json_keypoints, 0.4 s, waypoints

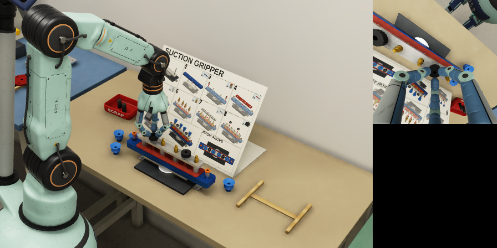R 301 28 982, -1 0 -100, -34 94 0, 18, tips 0 -18 146, 14 8 145, -14 8 145. Base. Camera -428 -1112 1966, 49 65 -58, 81 -59 2
{"arm": {"points": [302.2, 27.6, 1101.8, 307.6, 9.9, 981.7, 295.0, 45.3, 981.8], "thumb": [0.0, -17.9, 145.9], "index": [14.2, 8.0, 145.5], "middle": [-14.0, 8.2, 145.5]}, "base": [0.0, 0.0, 0.000]}

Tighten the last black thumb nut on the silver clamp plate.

{"arm": {"points": [302.1, 27.6, 1099.3, 320.9, 22.2, 979.2, 281.8, 33.3, 979.4], "thumb": [0.0, -18.9, 146.3], "index": [15.9, 8.9, 146.2], "middle": [-15.7, 9.1, 146.1]}, "base": [-0.4, -0.5, 0.000]}
